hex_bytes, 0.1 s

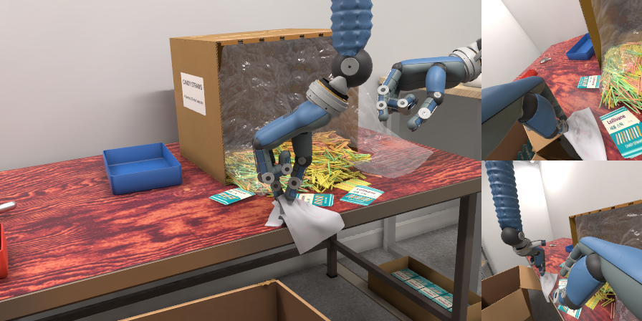R 366 267 1176, -48 68 -55, -86 -26 43, 24, tips 27 40 198, 28 110 200, 11 70 120, -19 65 106. L 73 396 1058, -2 100 0, 99 2 -13, 0, tips 26 -59 199, 31 -85 201, 11 -71 104, -19 -68 92. Camera 473, -2 29 96, 100 6 0

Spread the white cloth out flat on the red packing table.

803819819800800800D698008008008008008008008008008008008007F67FD7D07FF7FD856FFF800800800800800800800800800800800800
